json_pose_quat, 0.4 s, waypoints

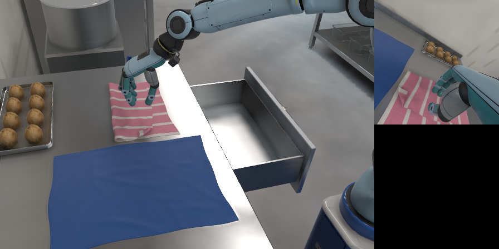R 621 638 913, 0 1 -100, 29 96 1, 26, tips 18 34 148, 25 77 149, 5 78 149, -15 78 145, -33 81 130. Camera -235 748 1509, 75 -22 -63, -27 -96 3
{"arm": {"position": [0.621, 0.638, 0.913], "rotation": [0.001, -0.145, -0.989, -0.005], "gripper": 0.026, "thumb": [0.018, 0.034, 0.148], "index": [0.025, 0.077, 0.149], "middle": [0.005, 0.078, 0.149], "ring": [-0.015, 0.078, 0.145], "little": [-0.033, 0.081, 0.130]}}

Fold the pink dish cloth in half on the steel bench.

{"arm": {"position": [0.640, 0.636, 0.870], "rotation": [0.000, 0.006, -1.000, -0.011], "thumb": [0.018, 0.033, 0.148], "index": [0.025, 0.078, 0.149]}}
